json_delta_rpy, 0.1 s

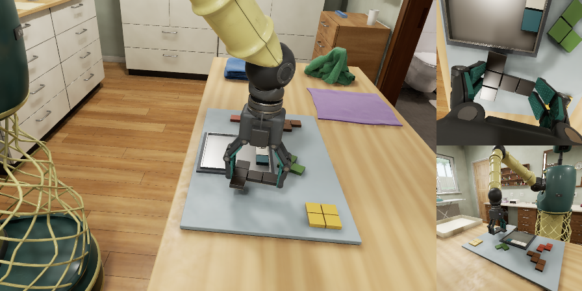R 725 -450 879, 0 0 -100, 91 -42 0, 92. Camera 510 -978 1292, 21 83 -53, 98 -21 5

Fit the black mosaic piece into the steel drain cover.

{"arm": {"position": {"x": 2.3, "y": 11.5, "z": 0.4}, "rotation": {"roll": -0.1, "pitch": 0.1, "yaw": 10.4}, "grip": 0.77}}
